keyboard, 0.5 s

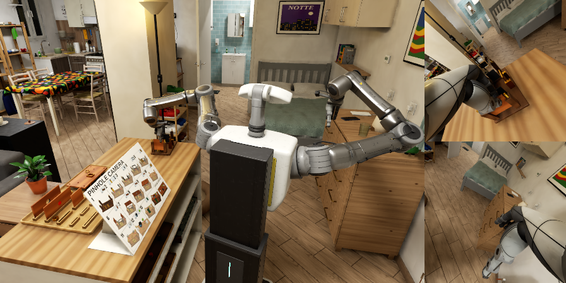R 605 481 1287, 0 100 0, 44 0 90, 104, tips 9 -10 133, 25 112 135, 7 113 135, -11 113 131. L -323 700 1522, 0 100 3, -9 3 -100, 0, tips 17 -42 133, 18 -58 135, 7 -48 68, -11 -46 60. Base. Camera 808, 0 42 91, 100 0 0

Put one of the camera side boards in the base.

L> a1 f14
